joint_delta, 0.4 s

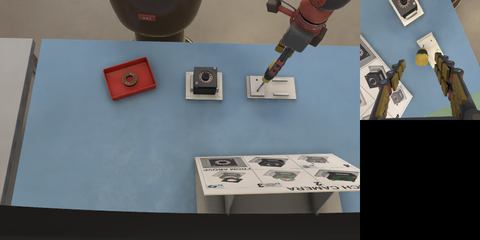R joints -45 15 30 85 -2 55 -21, 441 407 247, -3 -7 -100, -93 38 0, 64. Torso joints 327. Base. Camera 934 202 1029, -35 -3 -94, -13 99 1

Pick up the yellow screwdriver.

R509522513497530475474490 B500500500
